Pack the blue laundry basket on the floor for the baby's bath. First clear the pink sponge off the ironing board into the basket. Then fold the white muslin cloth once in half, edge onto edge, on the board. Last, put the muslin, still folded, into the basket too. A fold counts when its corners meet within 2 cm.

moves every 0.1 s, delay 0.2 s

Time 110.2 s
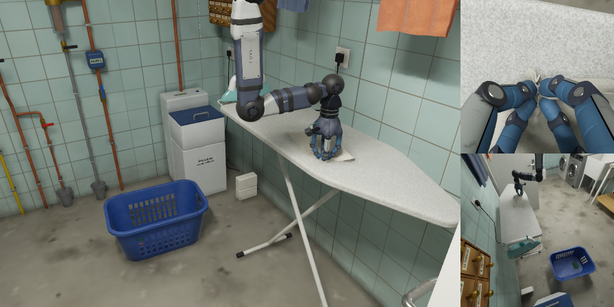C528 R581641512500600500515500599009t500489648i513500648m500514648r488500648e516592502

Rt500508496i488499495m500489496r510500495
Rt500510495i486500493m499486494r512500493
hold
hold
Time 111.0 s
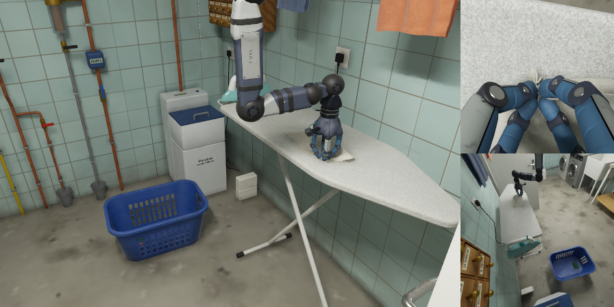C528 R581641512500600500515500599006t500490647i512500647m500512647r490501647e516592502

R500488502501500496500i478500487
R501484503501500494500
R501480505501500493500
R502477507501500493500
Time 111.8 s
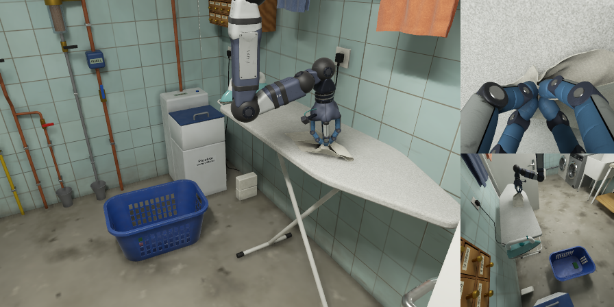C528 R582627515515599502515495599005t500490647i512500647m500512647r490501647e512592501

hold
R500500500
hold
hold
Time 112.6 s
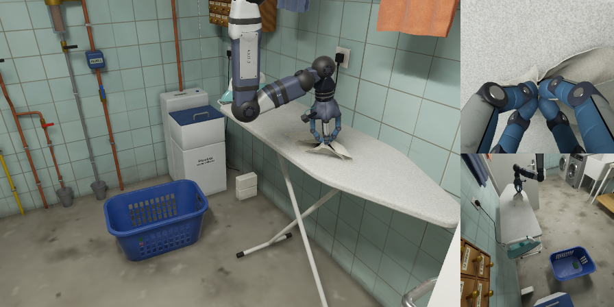C528 R582627515515599503515495599005t500490647i512500647m500512647r490501647e513592501

hold
hold
hold
hold
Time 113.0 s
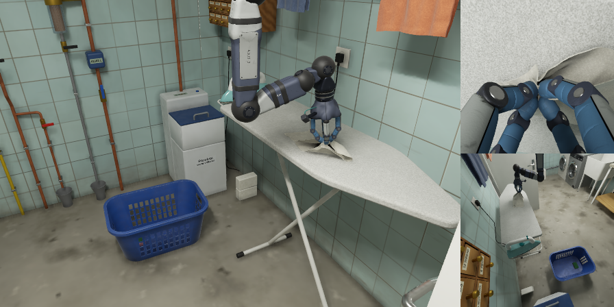C528 R582627515515599503515495599005t500490647i512500647m500512647r490501647e513592501

hold
hold
hold
hold
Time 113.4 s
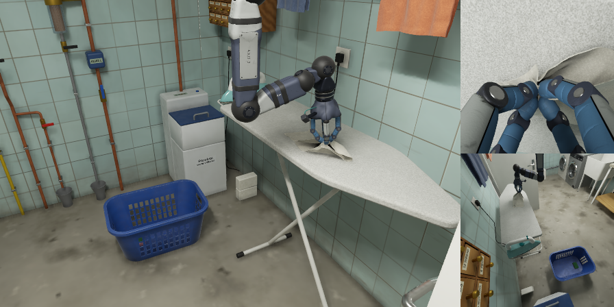C528 R582627515515599503515495599005t500490647i512500647m500512647r490501647e513592501

hold
hold
hold
hold
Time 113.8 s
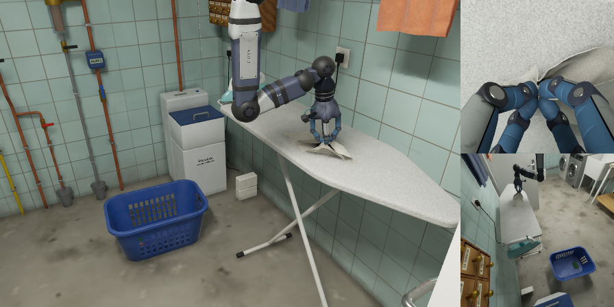C528 R582627515515599503515495599005t500490647i512500647m500512647r490501647e513592501

hold
hold
hold
hold
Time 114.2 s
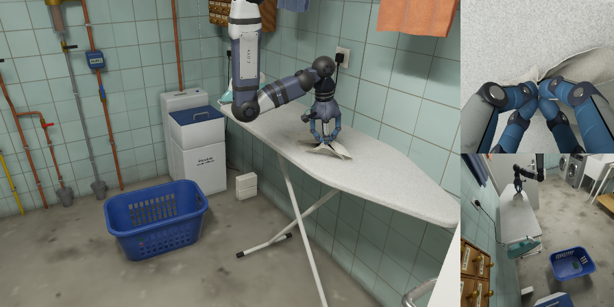C528 R582627515515599503515495599005t500490647i512500647m500512647r490501647e513592501

hold
hold
hold
hold
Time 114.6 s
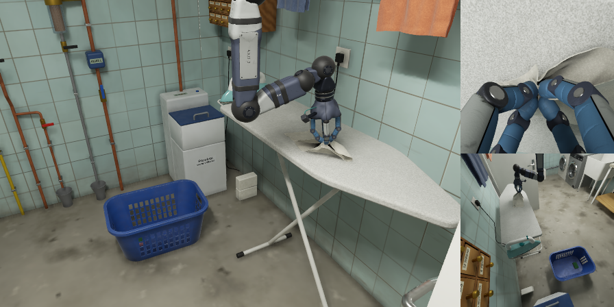C528 R582627515515599503515495599005t500490647i512500647m500512647r490501647e513592501

hold
hold
hold
R506488513503499493500
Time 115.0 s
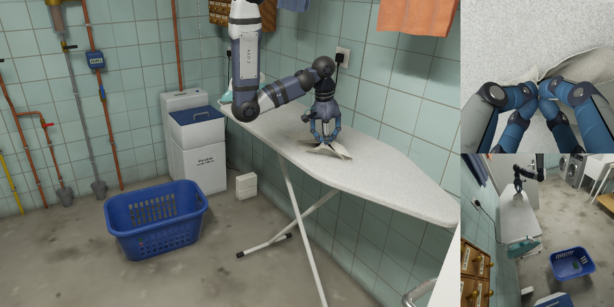C528 R582627515515599503515495599005t500490647i512500647m500512647r490501647e513592501

R512476525505498487500
R515471531506498487500
R516472531506498489500
R516472531506498490500
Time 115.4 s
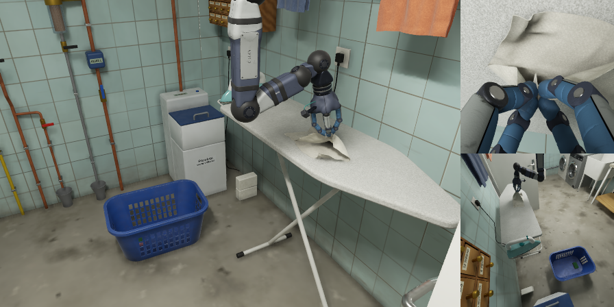C528 R587619524528596508512488599005t500490647i512500647m500512647r490501647e513592501

R514471531506498491500
R512471532507497492500
R511472533507496493500
R509473534507496493500
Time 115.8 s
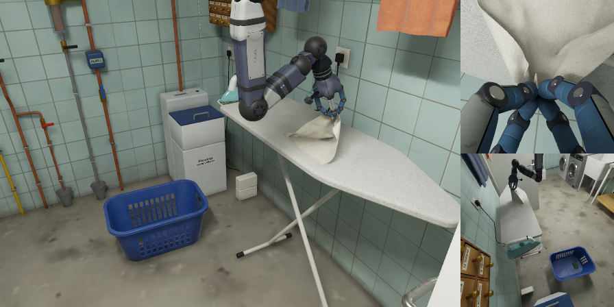C528 R593607537540590517506478597005t500490647i512500647m500512647r490501647e520592504

R507473535507495494500
R504474536507495494500
R504473536507495495500
R503474536507495495500
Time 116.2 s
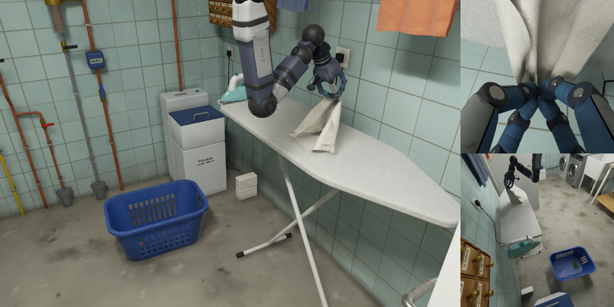C528 R596596550546584527499470595005t500490647i512500647m500512647r490501647e526591508

R504474536506495496500
R503474536505494496500
R503473536506494497500
R497476537505494498500
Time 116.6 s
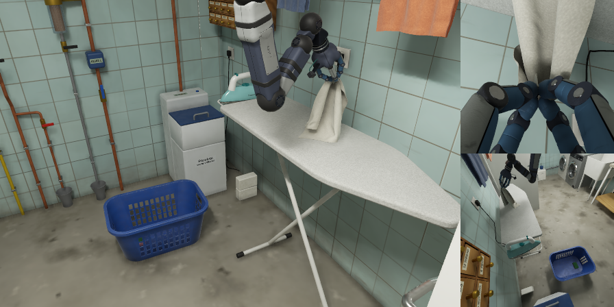C528 R598583568550577539488461591005t500490647i511500647m500512647r490501647e536588518

R489479539504492499500
R476486538503489499500
R464493536502487499500
R457497534501486500500
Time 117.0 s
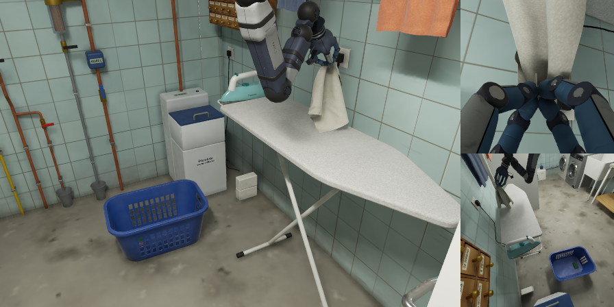C528 R593574585546574549477457587005t500490647i511500647m500512647r490501647e540585527

R456498533501486500500
R454499530501485500500
R452500528501485500500m500479488
R450500525500485501500
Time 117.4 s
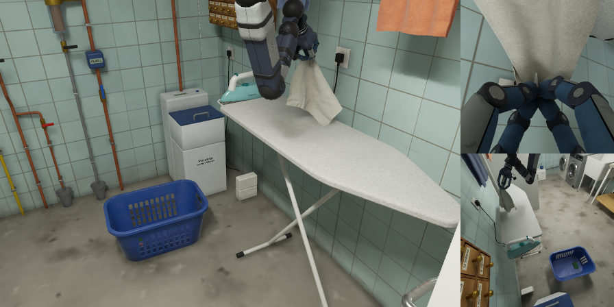C528 R577574598538573557462456581005t500490647i511500647m500512647r490501647e535585531

R449500522500486501500
R448500519501486501500
R447500517501485501500
R446500514500485501500
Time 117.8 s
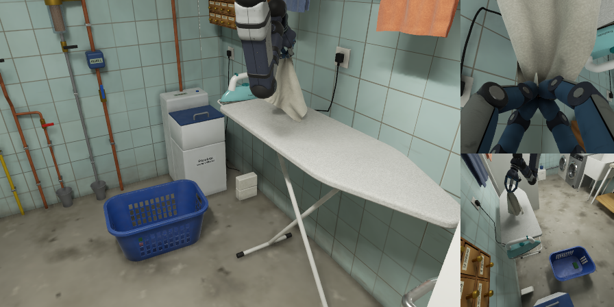C528 R552573609523573565444456570005t500490647i511500647m500512647r490501647e527585535

R446500511500485500500
R446501507500485500500
R445501504500485501500
R444502500500486501500
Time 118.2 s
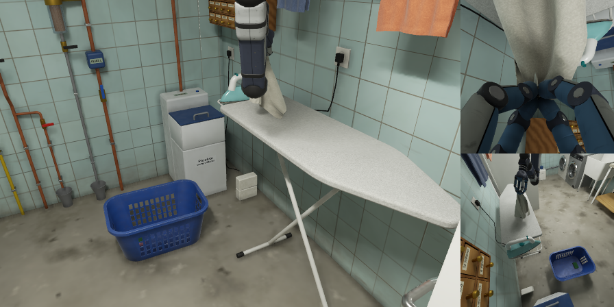C528 R532573614511573568432456558005t500490647i511500647m500512647r490501647e521585536

R445502497500486501500
R445503495500485501500
R446504493499485501500
R449509485498486501500
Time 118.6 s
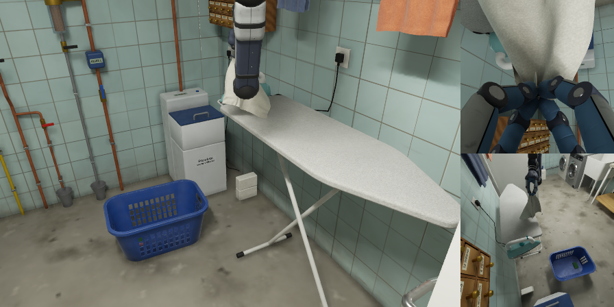C528 R505574614494573568420455541005t500490647i511500647m500512647r491501647e512585535

R453514478497487501500
R461520469496489501500
R468524464495490501500
R473528460493491500500
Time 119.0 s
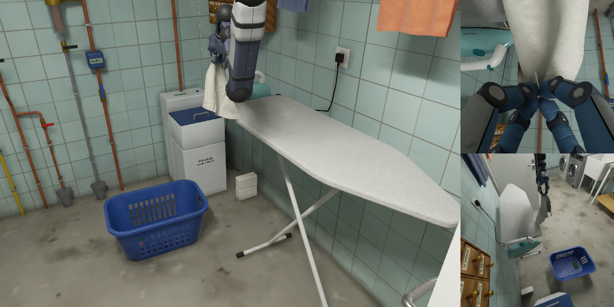C528 R484580605482575563414456527005t500490647i511500647m500512647r491501647e508588528

R476529459492491500500
R479530458492491499500
R482531459491491498500
R488530461491492497500
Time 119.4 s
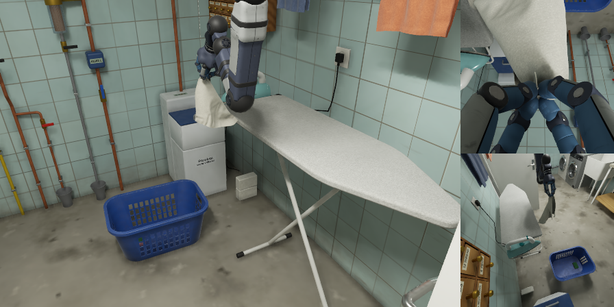C528 R474591589475581554412459521005t500490647i511500647m500511647r491501647e509590518

R494529464492493496500
R500529465493493496500
R504530467493494495500
R508530467493494495500
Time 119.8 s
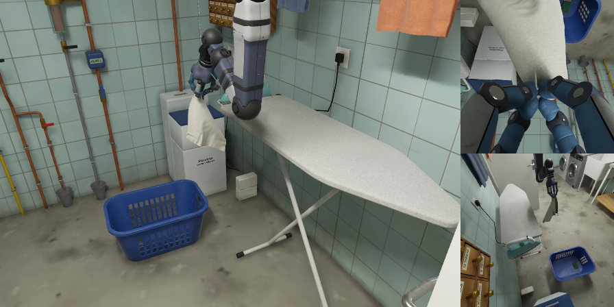C528 R470604573475588541407466516005t500490647i511500647m500511647r491501647e513592506

R508530468493494495500
R509530468493493495500
R509530469493493495500
R509530468493494494500
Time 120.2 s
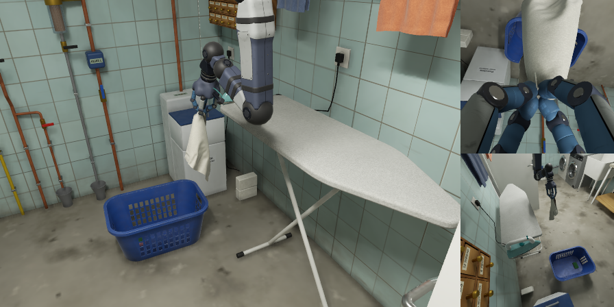C528 R474619556479594528404475509005t500490647i511500647m500511647r491501647e523591492

R508528470494494495500
R505517481496496497500
R502506493
hold
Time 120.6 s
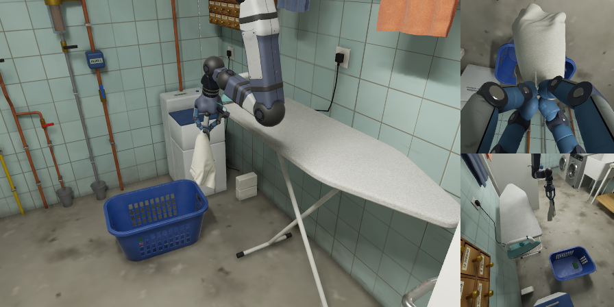C528 R477629545483597519402482503005t500490647i511500647m500511647r491501647e529590486

hold
hold
hold
hold
